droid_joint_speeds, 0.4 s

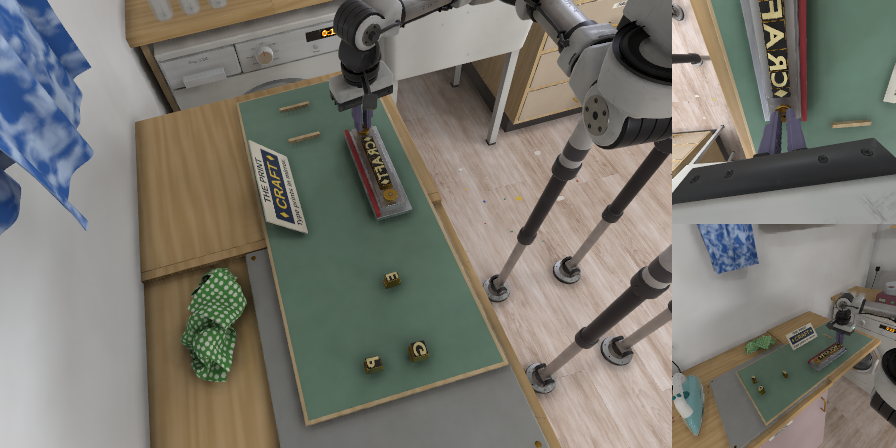R joints 96 92 -82 117 -85 96 -76, 583 -266 940, 0 0 -100, 99 13 0, 9. Torso joints 623. Base. Camera 760 387 1624, -7 -53 -84, -96 26 -8

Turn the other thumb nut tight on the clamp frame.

[0.00, -0.05, 0.03, 0.00, -0.03, 0.04, -2.05, 0.91, 0.000, 0.000, 0.000, 0.000]
